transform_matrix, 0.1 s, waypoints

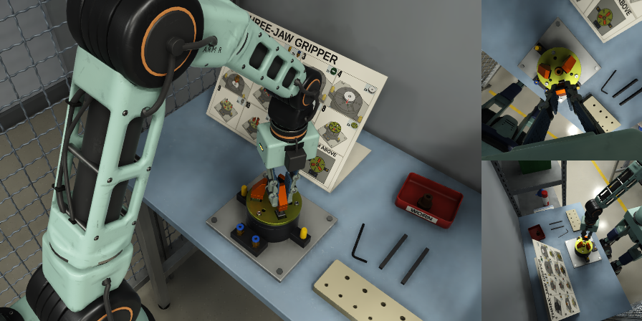R 447 2 143, 0 0 -100, 87 -50 0, 17. Base. Camera -28 -317 867, 50 45 -74, 67 -74 1
matrix: 0.499 0.866 0.002 0.447 0.866 -0.499 0.001 0.002 0.002 0.001 -1.000 0.143; gripper: 0.017
base: 0.000 0.000 0.000

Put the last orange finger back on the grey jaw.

matrix: 0.499 0.867 0.002 0.447 0.867 -0.499 0.001 0.002 0.002 0.001 -1.000 0.136; gripper: 0.000
